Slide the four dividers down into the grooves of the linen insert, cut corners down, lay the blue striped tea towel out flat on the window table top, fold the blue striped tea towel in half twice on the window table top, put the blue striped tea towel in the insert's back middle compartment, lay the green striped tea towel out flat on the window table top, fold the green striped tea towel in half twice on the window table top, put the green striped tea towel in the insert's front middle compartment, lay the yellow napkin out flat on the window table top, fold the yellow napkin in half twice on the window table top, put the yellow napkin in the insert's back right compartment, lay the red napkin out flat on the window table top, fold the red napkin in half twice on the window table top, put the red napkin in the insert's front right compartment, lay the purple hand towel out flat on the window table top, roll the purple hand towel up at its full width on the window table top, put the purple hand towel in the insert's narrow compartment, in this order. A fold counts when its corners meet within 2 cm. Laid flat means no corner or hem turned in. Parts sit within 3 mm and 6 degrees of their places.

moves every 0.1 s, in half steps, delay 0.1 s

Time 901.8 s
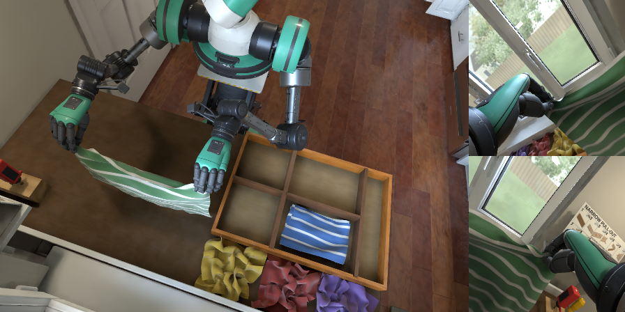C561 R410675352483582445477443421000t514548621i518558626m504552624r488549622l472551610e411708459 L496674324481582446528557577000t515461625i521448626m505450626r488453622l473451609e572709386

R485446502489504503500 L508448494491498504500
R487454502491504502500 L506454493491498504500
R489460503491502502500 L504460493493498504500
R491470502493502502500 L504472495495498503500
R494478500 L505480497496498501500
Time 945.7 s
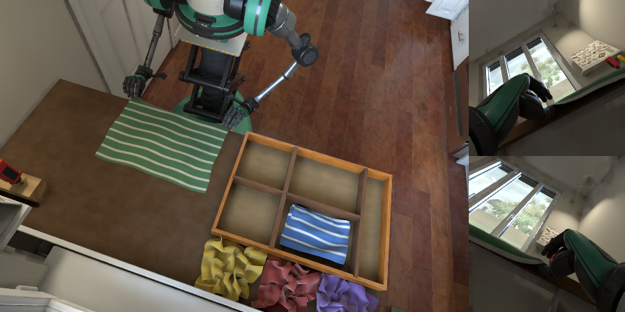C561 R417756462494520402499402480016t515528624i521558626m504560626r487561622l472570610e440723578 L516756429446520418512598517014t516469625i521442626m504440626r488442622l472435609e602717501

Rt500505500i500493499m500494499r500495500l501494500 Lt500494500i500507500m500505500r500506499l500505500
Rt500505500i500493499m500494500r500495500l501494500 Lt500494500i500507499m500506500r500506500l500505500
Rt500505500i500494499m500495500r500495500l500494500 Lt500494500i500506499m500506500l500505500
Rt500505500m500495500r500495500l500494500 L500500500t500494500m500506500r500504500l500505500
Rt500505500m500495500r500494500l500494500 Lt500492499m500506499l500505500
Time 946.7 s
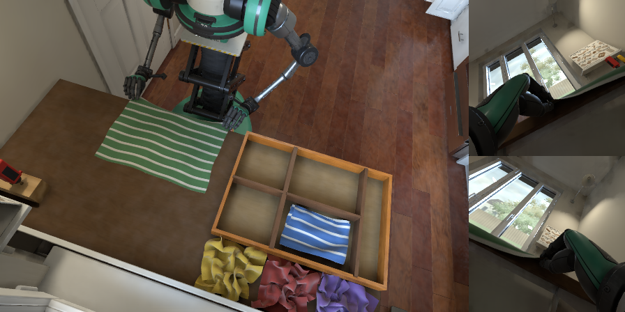C561 R417756462494520402499402480000t515536626i521548625m504548626r487547622l472551609e440723577 L516757429446520418512598517000t515462625i522449626m504448626r488453622l472451609e601717501

Rt504532485i497484492 Lm500507497
Ri497485493 Lt501480493
Li500512495
R500500500 Lt502479492i500512495
hold
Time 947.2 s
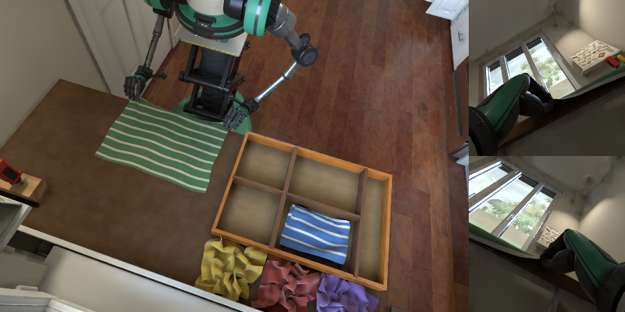C561 R417757462494520402499402480000t514539625i521548625m503546625r487547622l472549609e440723577 L516757429446520418512598517000t515462625i522450626m504448626r488453622l472451609e601717501

Lt502478491m501508496
Li497513495
Lt502477491
R497492495502500499500 L499492496504500501500
R496482491505500497500 L499482489506500500500t503474489i500515494m500509496
R494470486509500496500 L497468482509500496500t504472488i500516493
R493462479514500496500 L495458474512500495500t504469486i500517492m501509495
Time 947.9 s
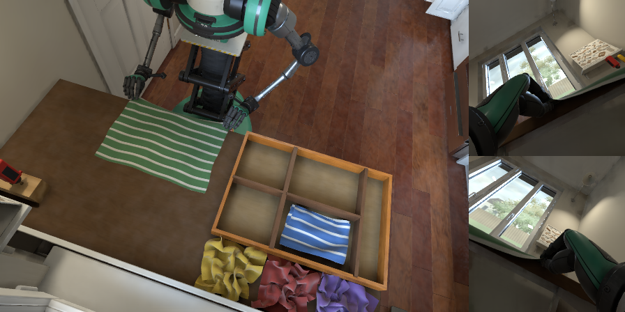C561 R416755462495522403498402478000t514539624i521548625m503546625r487547622l472549609e440723578 L516756429446523419512597519000t514462625i519450626m504449626r488453622l472451609e603716501

R493454475518500495500 L491448464516500496500t503468485i498517492e523474498
R492446471518500495500 L490446468518500495500i496518492m501507497e524470503
R488442470521500493500 L490440470521500493500t503472487i498518492m501506497
R486442467521500493500 L490440468521498493500t503475489i498516493
R486450463525500493500 L490448462525498493500t503472488i497517493
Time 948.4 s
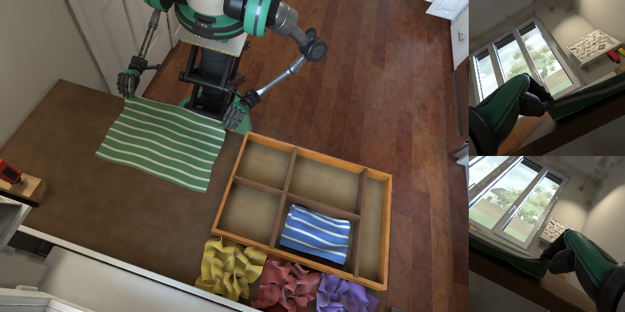C561 R414743455496537407494407463000t514539624i521549625m503546625r487547622l472549609e436718583 L514743421448537423517593533000t515459625i522449626m503452625r488453622l472451609e609708500

R483454456527502491500 L487454457527500491500t503470486i494518492m501507496
R485458452527502491500 L486460454527500491500t502473488i494516493
R485464452527500491500 L484466454527500491500t503471486i496519491e497508482
R485468452527500491500 L482466453527500493500e511482430
R483470449530500490500 L481466449529502492500
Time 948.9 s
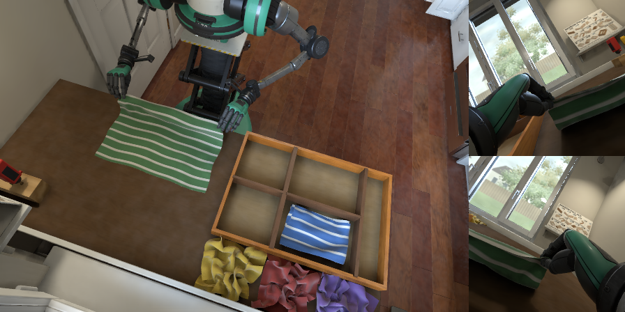C561 R410733444500558419487419442000t514540624i521549625m503546625r487547622l472549609e421716580 L511733410452558434523581554000t516458625i524449626m505451625r488453622l472451609e610707500

R483472449532502490500 L484470446532500488500
R483472449532500490500 L486474448532500488500
R481476451532500490500 L488478449532498488500i495520491
R481480449532500490500 L486482448532498488500
R481488449532500490500 L486490448534500489500
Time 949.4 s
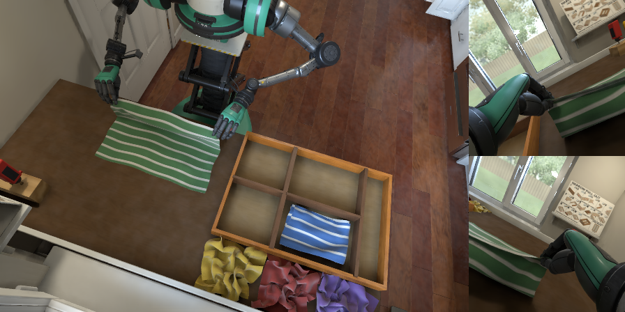C561 R406727432507578438480440423000t514540624i521549625m503546625r487547622l472549609e397711565 L506726398458577453530561573000t516457624i523448626m505451625r488453622l472451609e612695473

R481498449532500490500 L486498446534500491500
R481508449530502490500t504528487 L484508446532500490500
R482516447530502490500 L480514446532500490500
R482522447530500490500 L480520446532500490500
R482524447532500490500 L480522446530500490500
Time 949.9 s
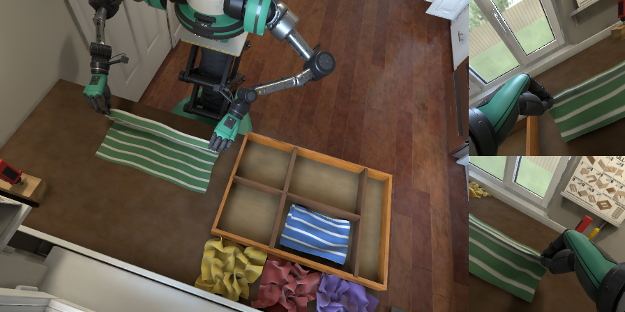C561 R402728419514591462475466409000t514540624i521550625m503546625r487547622l472549609e382703543 L503728384466591478534534587000t515456624i521447627m505451625r488453622l472451609e603697458

R482526445532500490500 L482524447530502490500
R483526443530500490500 L482526447532500490500
R484530448530498490500 L484530448532500490500
R485536452529500492500 L485536452530500490500
R487540457527500493500 L488540455527500491500
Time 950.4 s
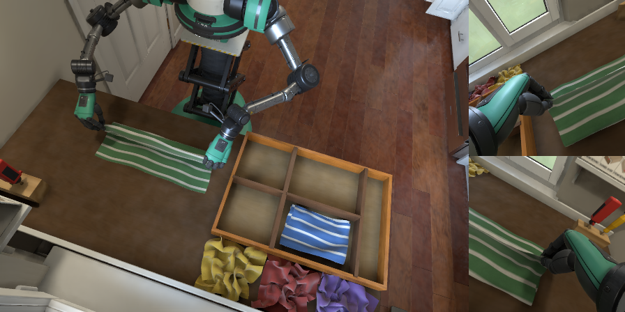C561 R397737405524597492474498403000t514541624i521550625m503547625r487547622l472549609e386706514 L498736370475597508537502593000t515456624i521447627m505451625r488453622l472451609e582701442

R490544462525500493500 L489546459525500493500
R490542468523500494500 L489544466521500493500
R493538475518500495500 L491540474517500492500
R495530482514500496500 L493528481512498493500
R496520486509502498500 L495520488509498496500
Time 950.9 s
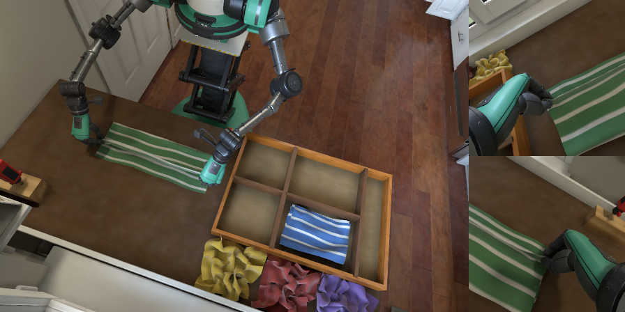C561 R395747398530595510475518405000t514541624i521550625m503547625r487547622l472549609e392705500 L495746362481595526537482591000t515456624i522446627m505451625r488453622l472451609e569701436

R496510491504502499500 L498510493t502478490i498520492m500507496
R499504498502500501500 Lt501486495i498515495m499505498
Lt501488496i499514495m499504498
L500500500m500504498
R500498500 L500500500
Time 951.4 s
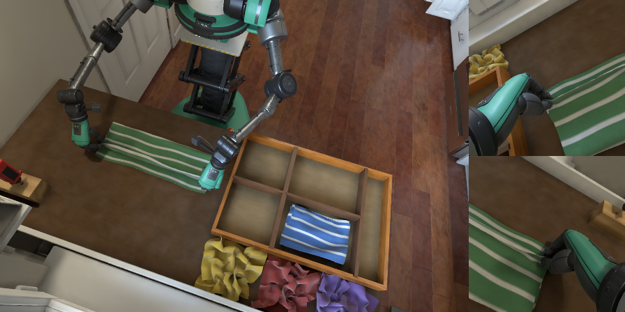C561 R394750396531594515475523406000t514541624i521550625m503547625r487547622l472549609e394704496 L494749361483594530536477590000t515456624i521446627m503451626r488453622l472451609e565700435

hold
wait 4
R499502498 L501502498502500499500
R499506496502500499500 L499504496
R498508493504500499500 L496508491505500497500
R496510493507500498500 L497512489507500498500
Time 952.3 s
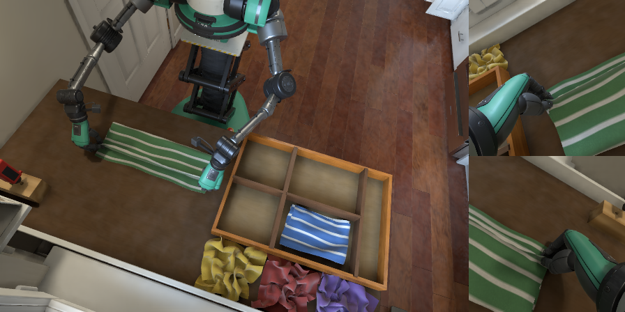C561 R394751395532594516475524406000t514541624i521550625m503547625r487547622l472549609e395704494 L494750360483593531536476590000t515456624i521446627m504451626r488453622l472451609e563700434

R494512490507500498500 L496512486507500498500
R494514490 L498512487505500497500
R496508493504500501500 L496510491503500497500
R497506497 L499508496503500497500
L501502496
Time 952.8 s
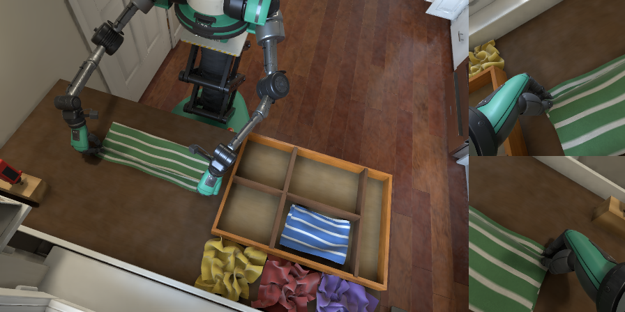C561 R393754393533592520475529408000t514541624i521550625m503547625r487547622l472549609e397702489 L493753357485592536535471589000t515456624i521446627m504451626r488453622l472451609e556698432

hold
L500500500
R498500499501500498500
hold
R500498500
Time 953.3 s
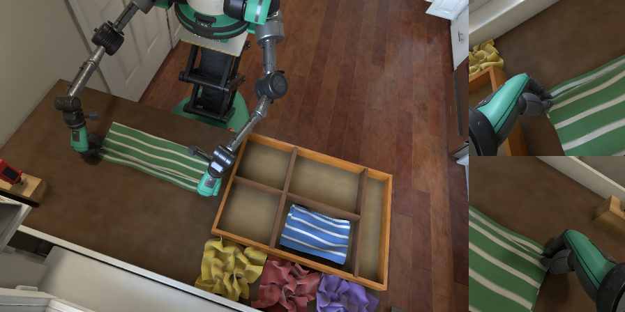C561 R393754393533592520475529408000t514541624i521550625m503547625r487547622l472549609e398701489 L493753357486592537535470589000t515456624i522446627m504451626r488453622l472451609e555698432

hold
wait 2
Lt501488495m501504498
Rt503517493i499491496m501500498r500506501l499505501 Lt501496498i499507498m500497499r499494501l499495501
Rt501497499i500508500m501511501r499516501l498513501 Lt500510500i500492500m500490499r500487501l499486501
Rt501482500i500517500m500520501r500522500l499520500 Lt500520500i500484499m500480500r499479500l500479500
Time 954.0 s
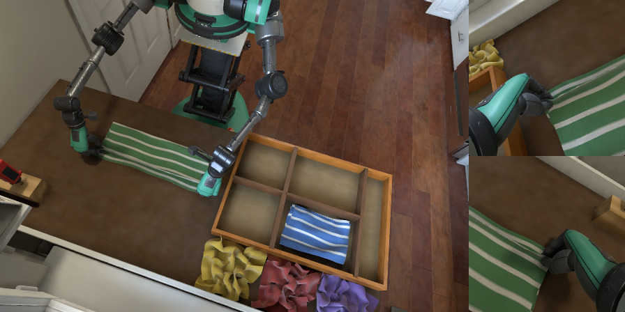C561 R393754393533592520475529408000t514542623i521552626m503549625r487551622l471552610e398701489 L493753357486592537535470589000t515457624i522445627m504449625r487449622l471448610e555698432

Rt501479501i500518500m501522500l501519499 Lt500521500i499484499r500484500l501484500
Ri500514499r500509499l502511499 Lt500513500i500489499m500488500r500490500l501493499
Rt500494500i500506499m501509499r501508500l502505499 Lm500492500r501492500l501495499
Rt500499500i500502500m500505500r501508500 Lt500501500m500493500r501491500
Rr501507500l500501500 Lm500494501r500491500
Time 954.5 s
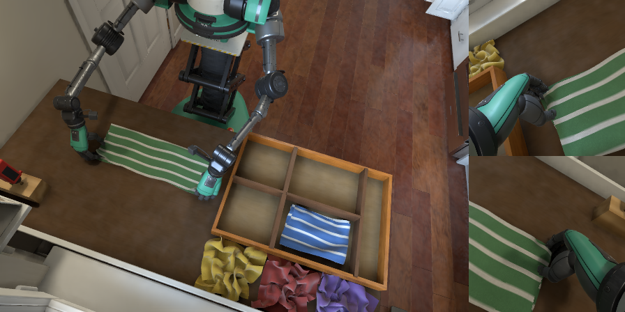C561 R393753393533592520475529408034t515522624i521571625m505571624r488570621l473573609e398701489 L493753357486592536535470589033t515478624i521429625m504430624r488432621l472428609e555698432

Rr500506501 Lr500492501
Lm500496502
Rm499502501r499504501
Rr499504501 Lr499495501
hold
Rm500501501 Lm500497502r499496502
R499498498500500500500r499503502 L499500498499500502500
R497492495 L498492493
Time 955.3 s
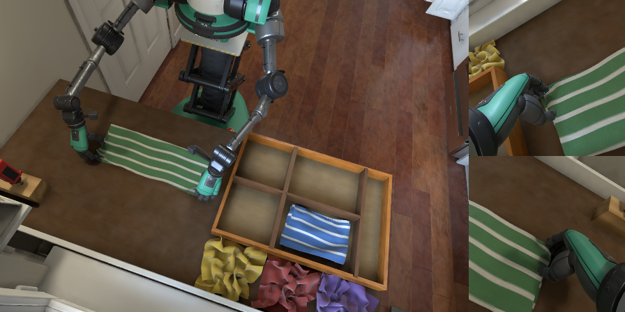C561 R393753393533592520475529408035t515522624i521572626m504573625r488573621l472574609e398701489 L493752357486592536535471589035t515478624i521429625m504428625r488427621l472426609e555698432

R494484492496502501500m500500501 L495484488497500503500m500498501r499497501
R494476492493502502500m500498500r500499500 L495472488495500505500m501500500r499500500
R493470496491500504500r500497499 L498466491491500504500m500503499r500504499
R495466496491500504500 L504466495489500503500r501504499
R494468498489500503500r500498499 L504470495489500503500
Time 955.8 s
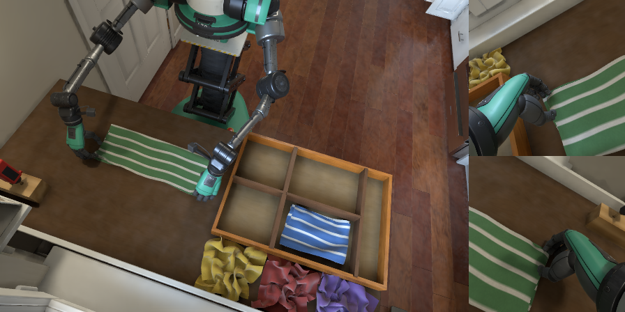C561 R391748391531594515474524406035t515522624i521572626m504572626r487573622l472574609e396701490 L493747354483594531536476590035t515478624i521429625m504427626r487426622l472426609e557697432

R493468496489500503500 L504472495488500505500e527496501
R493468496489500503500 L504470495488500505500
R495468496489500503500 L504468495489500503500
R496476499491500504500 L503474497493500502500
R496484501493500502500 L502484499495500503500
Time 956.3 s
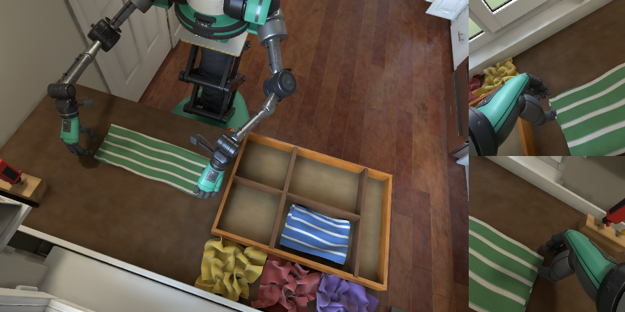C561 R390740390528596506473513405034t515522624i521572626m504572626r487572621l472574609e393701493 L493739353480596521536487592035t515478624i521429625m504428626r488428622l472426609e563696432

R498492501 L500492500
L500498500
hold
hold
R504500501499494502500t500502501i500497500m500496500r500498500l500497500 L496500505499496498500t500498500i500503500m500504499r500503500l500503500
R505502504499488504500t500507501i500491500m500491500r500492500l500492500 L491500510497492497500t500492500i500509500m500509499r500509500l500509500
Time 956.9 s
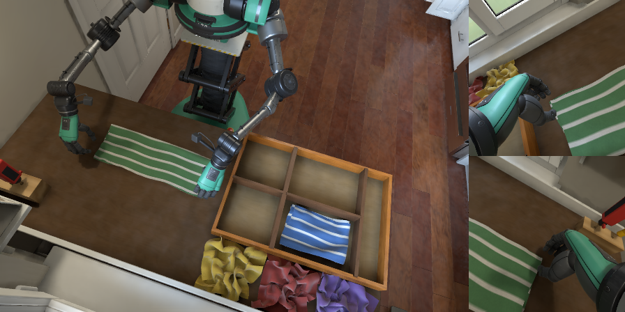C561 R389738390528596504473511404034t515522624i521572626m504572626r487572621l472574609e393701495 L494738352479596520536489592035t515478624i521429625m504428626r488428622l472426609e564696433

R510502507496482505500t500511500i500487500m500488500r500488500l500488500 L487502515497488495500t500489500i500512500m500512500r500512500l500512500
R512504510496476505500t500504499i500497499m500498499r501492500l500493500 L484504518498486493500t500489500i500506500m500505500r500505500l500505500
R516504511494472507500t501513496i500494498m500496498r501494500l500495500 L481504524496482493500t500497500i500505500m500505500r500505500l500504500
R517506513494468507500t500504500i500497500m500497500 L478506525496478493500t500497500
R519508514493466509500t499501501i500497501 L476508526496476491500t500498499i500503499m500502500
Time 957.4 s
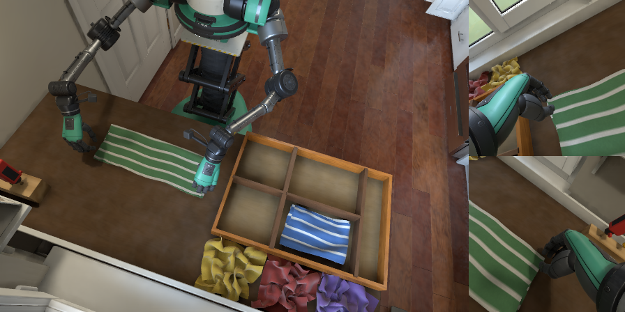C561 R391739392522597505490508401014t516533623i521562625m504562625r488561621l472563609e392702496 L490739356482597515525490596012t516467624i521439626m504439625r488438622l472437609e565697433

R517508513493466509500t499499502e491500508 L474508526496476491500t500490497i499506498m500503499
R517506513495466509500t500508498i500495499m500497499 L474508526494478490500t499500500i500501500m500501500
R517504513495466509500t500501500i500499500m500499500 L476508526494478490500t500497499i500502499m500501499
R519504514494466507500i500501500 L473506528497478489500t501493498i500504499m500502499
R519506514494466507500m500501500 L475504528497478489500t500502502i500498501m500499501
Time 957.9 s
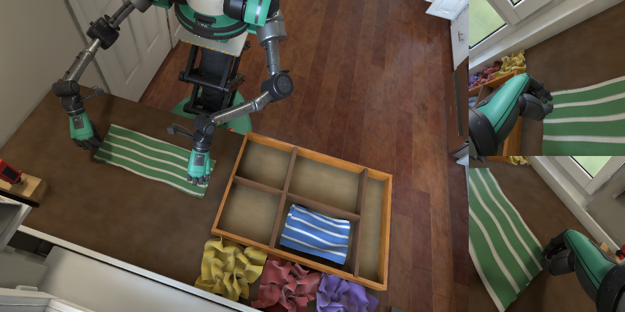C561 R396741395512599505520503402002t515539623i521556625m504557625r488559621l472561609e391702498 L484741362487599508504493600004t515463623i521444625m504443625r488441622l472439609e561700434

R517506513493466509500 L473504528496478491500t499505502
R518506511495466509500 L474506526496478491500i500496501m500498501e464500496
R517506513495466509500 L474510526496478491500t500502500e461498497
R517510513494466507500 L474512526494478490500
R517522515494472507500 L473524528496480491500
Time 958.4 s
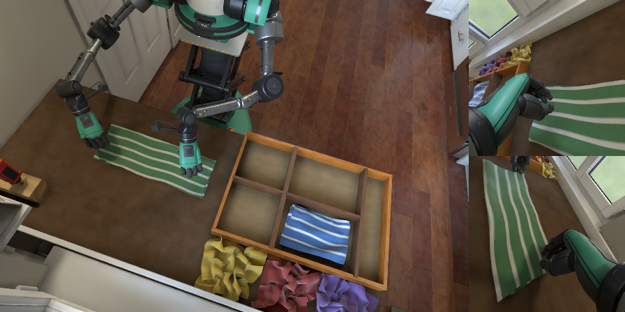C561 R400743398504600503549501413007t515536624i521558625m504558625r488559621l472561609e391703499 L478743369495600503483496599008t515464624i521442625m504442626r488441622l472439609e552701433

R515534513496478505500 L474538526498484493500
R512540510499488504500 L480542519
R509542507 L488540513
R507532504 L493530509
R506522502 L492520506500500500500
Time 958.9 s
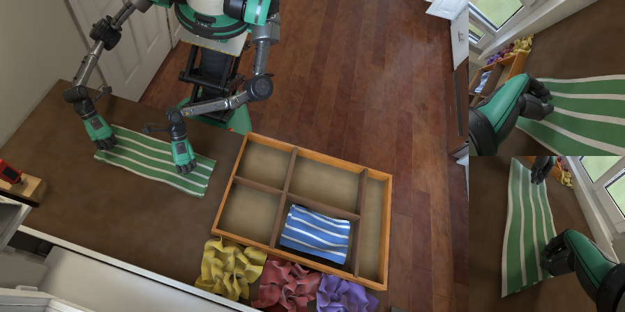C561 R403753401499600500562501422007t515536624i521558625m504558625r488559621l472561609e392707501 L472752375500600500472499596008t515464624i521442625m504441626r488441622l472439609e543705436

L495510503
R500504500
hold
hold
hold
hold
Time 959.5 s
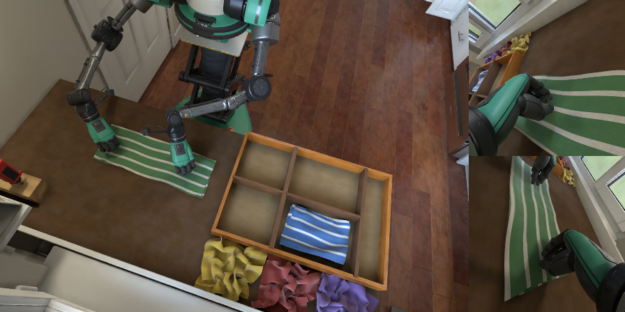C561 R404755401499600500562501422007t515536624i521558625m504558625r488559621l472561609e393707501 L472754375500600500472500596008t515464624i521442625m504441626r488441622l472439609e543705436

L500500500
R502502501 L500502500
hold
R499504502 L499504502
L499504502
R500504500
R503506503 L500504500500502500500
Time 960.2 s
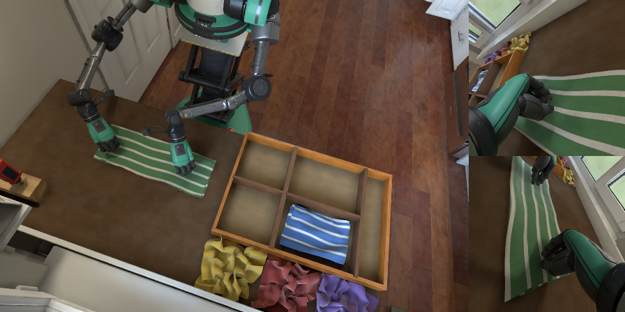C561 R404755401499600500562501422008t515536624i521558625m504558625r488559621l472561609e393707501 L472755375500600500472500596008t515464624i521442625m504442625r488441622l472439609e542705436

R506506508500504500500 L499504496500506500500
R510506515500510500500 L498506491501510498500
R517506521500516500500 L498506485501514498500
R521506527502520499500t501499500 L499504483502520501500
R527506530502522499500 L498504479502522501500
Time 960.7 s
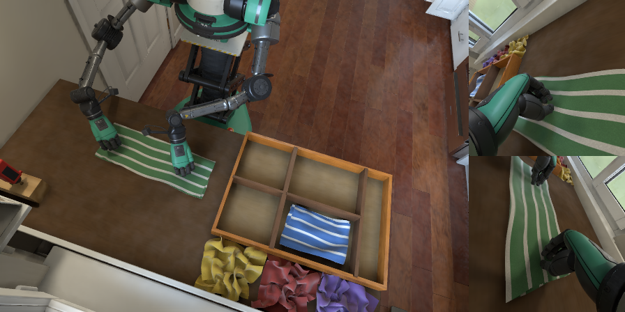C561 R406755404499600499556500417007t514536624i521558625m504558625r488559621l472561609e391709507 L471755373500600500480500598007t515465624i521443625m504443625r488441622l472439609e543705436

R528506533500524500500i501501500 L496506476500524500500i500497501
R530506533500524500500 L494504477500526500500
R530506533502524499500 L495504480500526500500m500498501
R531506532502526499500i500501501 L493504479500524500500i501496501
R533506530500526500500 L493504479500524500500t500500501m500498501
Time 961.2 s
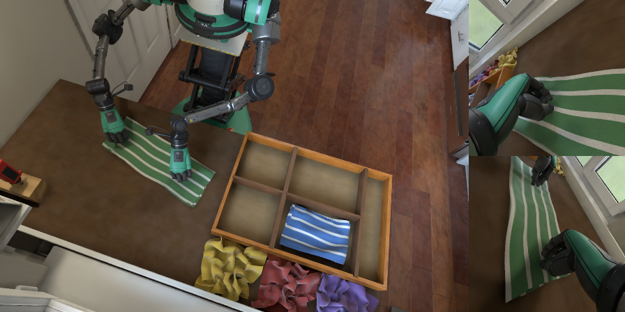C561 R413755411499600500539500408007t515536624i521558625m504558625r488559621l472561609e389711515 L470755369500600501500499600007t515465624i521443625m504443625r488441622l472439609e545703435

R533506530500524500500t501498501 L491504481500524500500
R535506531502524499500 L491504481500524500500i500496501m500498501
R535506529502524499500 L488504482500526500500m500498501
R536506527502526501500 L486504484500526500500
R537506525502526501500t501499500 L485504485500524500500t501500499i500497501
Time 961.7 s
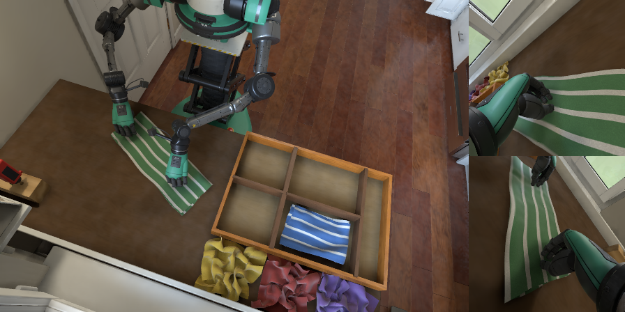C561 R421755419500600499518499402008t515535625i521558626m504558625r488559621l472561609e390714523 L467755364501600500521499598008t515465625i521442625m504442625r488441622l472439609e545702434

R539506524502524501500 L485504487500524500500m500498500
R539506524502524501500 L485504487499524502500
R539506524502524499500 L484504489499526502500
R540506522502524499500 L484502491502526501500
R540506520502524501500 L481502493502524501500t499500500
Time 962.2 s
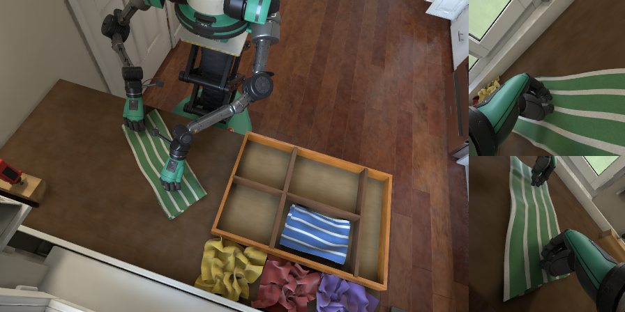C561 R431755425500600500494500400008t515535624i521558626m504558625r488559621l472561609e396720525 L463755361501600500544500590008t516465624i521442625m504441625r488441622l472439609e542699433

R541506518502524501500i500501500 L481504493500524500500t500498499i500501500r500505500l500505500
R543506516502526501500 L481504495500524500500t500493498i500504499m500502499
R543504516502526501500 L480504496500524500500
R544504514500524500500 L480502498500526500500t500494498i500502499
R542504514500524500500 L480502498500526500500t500497499r500501500l500501500
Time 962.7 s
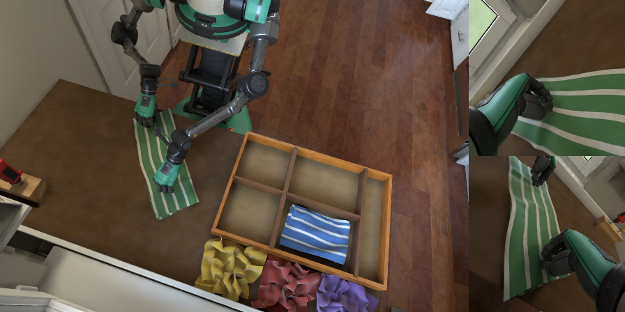C561 R441755429500600500472500404008t515535624i521559625m504558625r488559621l472561609e404726523 L458755359501600500562499578000t515459622i521446624m504443624r488446622l472443609e537697433

R542504512502524501500 L481502501500524500500t500506502i500495501m500499501r500495500l500496500
R543504510502526501500 L481502503499524502500i500494502m500498502r500495500
R545504509502526501500 L481502503499524502500
R543504508502526501500t500499501 L478504504500524500500t500504501i501495502
R544504506501524498500i499500500 L478504504500524500500i501495502
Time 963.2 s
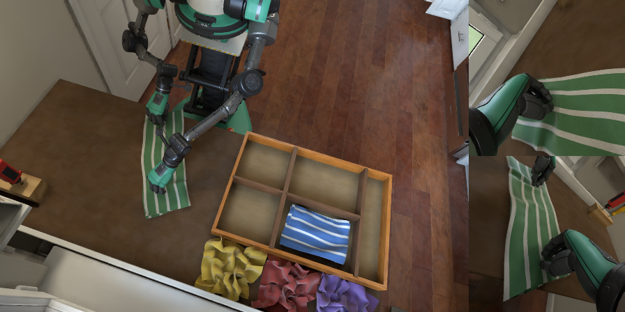C561 R451755431499600500453500412008t515535624i521559625m504558625r488559621l472561609e414731520 L454755360500600500577500564005t515463624i520443625m504443625r488441622l472440609e532696433

R545504504501524498500 L479504509500526500500t499503501
R545504504502526501500 L481504509500526500500i501495502m499498501
R545504502502526501500i501499499 L480504511500526500500
R542504499500524500500 L480504511501524498500
R535504500500520500500i501500500 L483504510502520499500i500495501
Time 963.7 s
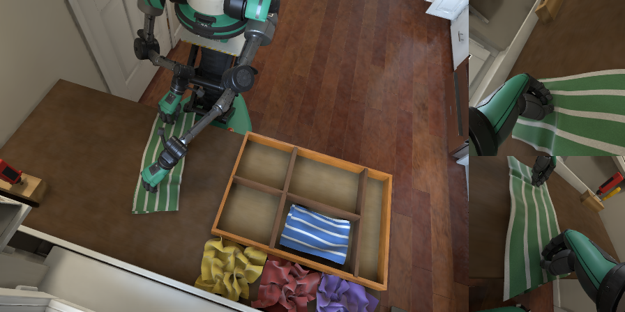C561 R462755432500600500435500424007t515536625i520558625m504558625r488559621l472561609e427734514 L449755362500600500589500545008t515465624i521442626m504441626r488441622l472440609e523692434

R527504501500516500500t501497500 L487504509502516499500t500499500
R518504501502512501500 L493506510500510500500
R513504499 L499506504m501499500
R509502498500502500500
Lm501500500
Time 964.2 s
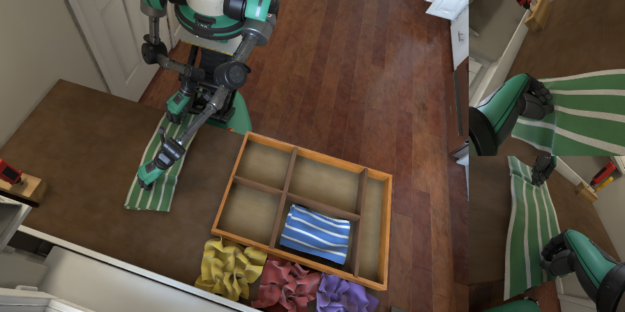C561 R468755432500600500426500433007t515536624i521558625m504558625r488559621l472561609e435736511 L446755363500600500594500534009t515465625i521441626m504441626r488441622l472440609e518689435

hold
Rt501497501i499500501 Li500498500
Le470472512
hold
Ri500501500 Lm499501500
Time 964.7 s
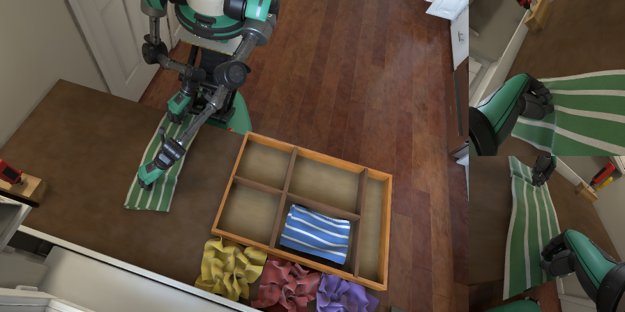C561 R468755432500600500426500433008t515534625i521558626m504558625r488559621l472561609e435735511 L446755363500600500594500534009t515465625i521440625m505441625r488441622l472440609e515687436

Rt500499500 Li500499501
R500504500t499500500 Li500500501
hold
Ri501501500
Rt499500500 L502504501i501500500
hold
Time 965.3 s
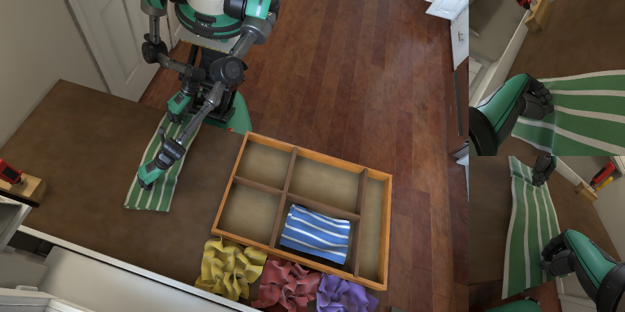C561 R468755432500600500426500433009t516534625i521558625m504558625r488559621l472561609e435735511 L446754364500600500594500534008t515465625i521441626m504442625r488441622l472440609e513685437

R502502501i500501500 L504504501
R506502502t498501499 L508504502
R508504500i500501500 L512504501i500500499
R510502501502502501500t499500500 L515504500501500498500
R512502501t500498500i500501500 L515504500
